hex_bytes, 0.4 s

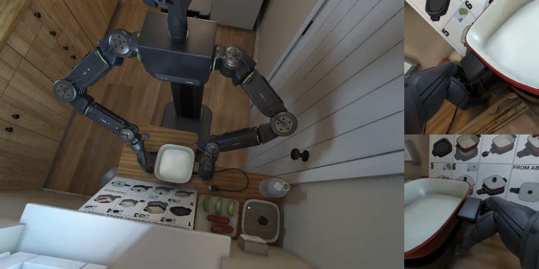R -177 971 152, 65 75 -12, -18 0 -98, 81, tips 13 -11 103, 17 81 106, 3 89 105, -10 90 102, -24 88 86. L 69 977 113, 0 100 0, 20 -1 98, 39, tips 11 -11 104, 17 -63 105, 3 -63 105, -11 -63 102, -24 -58 92. Base. Camera 1007, 6 95 30, 100 -6 0

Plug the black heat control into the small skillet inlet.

7F88027FB80080080000080080080080C8097FA8008008008008008008008008007A18018087FD7F9807B148008008008008008008008008008008008008008008008007FE7FD
